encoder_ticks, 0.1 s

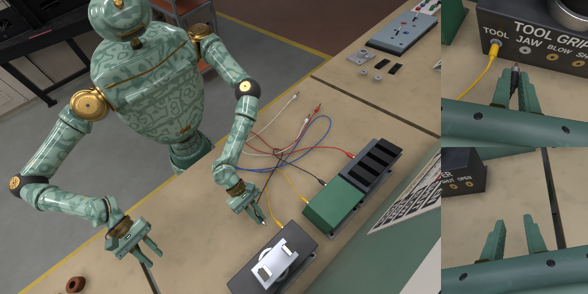R joints 46 74 -50 117 -155 54 33, 551 -359 952, 76 9 -64, 12 -99 0, 28. L joints 88 -1 -111 65 49 -71 -63, 665 -25 876, 79 1 -61, 2 -100 0, 12. Torso joints 307. Base. Camera 787 -143 1596, -52 24 -82, 62 77 -17
2575,2894,1478,3383,289,2660,2423,28,3046,2035,783,2789,2611,1243,1336,12,307,0,0,2048

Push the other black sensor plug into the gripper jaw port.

2574,2894,1478,3384,289,2659,2424,28,3020,1978,780,2659,2601,1322,1272,0,307,0,0,2048
